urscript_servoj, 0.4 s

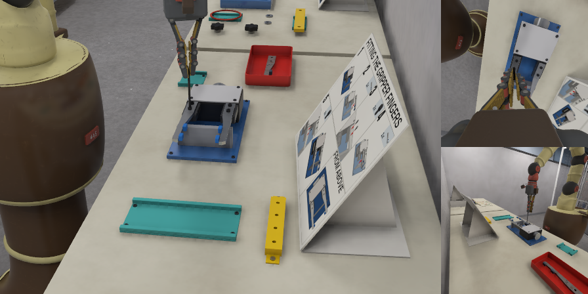R joints -6 -5 35 111 0 39 -115, 455 47 173, 1 0 -100, 85 52 0, 4. Torso joints 254. Base. Camera 984 -1097 691, -32 80 -50, 93 36 -1
servoj([-0.1091, -0.0912, 0.6058, 1.9303, -0.0054, 0.6885, -2.0063])
rq_move(247)
set_torso([0.254])
set_base([0.000, 0.000, 0.0000])

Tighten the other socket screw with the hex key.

servoj([-0.1125, -0.0816, 0.6086, 1.9241, -0.0083, 0.6881, -1.7820])
rq_move(254)
set_base([0.000, 0.000, 0.0003])
